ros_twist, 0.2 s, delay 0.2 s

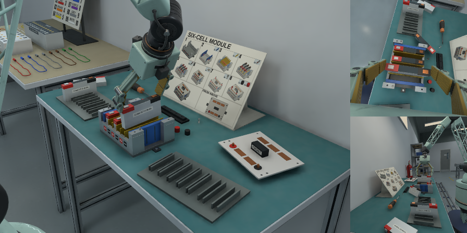R 266 -563 159, 50 -3 -86, 4 -100 6, 147. Camera -680 3 668, 71 -53 -46, -60 -80 0

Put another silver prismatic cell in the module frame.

twist: {linear: {x: -0.002, y: 0.003, z: -0.026}, angular: {x: 0.00, y: 0.00, z: 0.00}}
gripper: {position: 0.131}
